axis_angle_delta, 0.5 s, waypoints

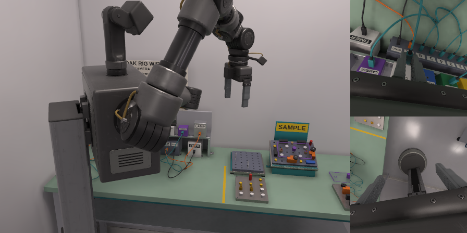R 456 -28 559, 0 0 -100, 0 -100 0, 110. L 420 640 174, 13 28 -95, -91 41 0, 12. Base. Camera -115 -999 883, 32 89 -33, 94 -34 0

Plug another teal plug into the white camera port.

right position: 0.0 0.0 0.0
left position: 1.4 2.9 -0.5; rotation: -0.01 -0.09 -1.00 4.5; gripper: 0.0
base: 0.0 0.0 0.0
